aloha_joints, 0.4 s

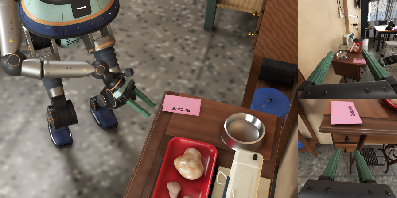R joints 56 18 -85 88 17 -39 -128, 541 76 70, 62 53 -57, 65 -76 0, 38. L joints -27 43 79 128 -66 66 -25, 334 409 433, 90 -43 -7, -43 -90 0, 80. Torso joints 230. Camera 1527 -470 1404, -58 32 -75, 46 89 2
[-0.470, 0.757, 1.373, 2.236, -1.145, 1.152, -0.428, 1.00, 0.981, 0.317, -1.490, 1.532, 0.304, -0.678, -2.239, 0.48, 0.230]

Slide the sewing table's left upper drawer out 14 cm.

[-0.470, 0.756, 1.373, 2.236, -1.145, 1.152, -0.428, 1.00, 0.999, 0.205, -1.514, 1.322, 0.344, -0.575, -2.274, 0.48, 0.230]
